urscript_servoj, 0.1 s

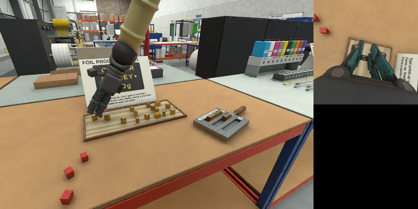R joints 129 6 15 105 51 -21 62, 763 -17 951, 16 52 -84, 96 -28 1, 20. Torso joints 706. Base. Camera 225 105 1210, 72 -55 -43, -61 -80 0
servoj([2.2430, 0.1024, 0.2572, 1.8242, 0.8852, -0.3591, 1.0829])
rq_move(208)
set_torso([0.706])
set_base([0.000, 0.000, 0.0000])

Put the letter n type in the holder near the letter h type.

servoj([2.2703, 0.1482, 0.2395, 1.8745, 0.8586, -0.3661, 1.0439])
rq_move(219)
set_base([0.000, 0.000, 0.0004])
